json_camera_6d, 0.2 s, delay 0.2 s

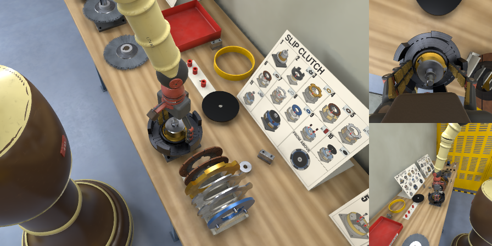R -29 20 1041, 1 54 84, 73 57 -37, 104. Base. Camera 962, 0 -54 -84
{"arm": {"position": [-0.029, 0.020, 1.041], "rotation": [0.681, -0.619, 0.390, 0.732, 0.572, -0.370], "gripper": 0.104}, "base": [0.000, 0.000, 0.000]}

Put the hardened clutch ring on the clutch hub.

{"arm": {"position": [-0.031, 0.021, 1.043], "rotation": [0.682, -0.618, 0.390, 0.731, 0.574, -0.370], "gripper": 0.117}, "base": [0.000, 0.000, 0.000]}
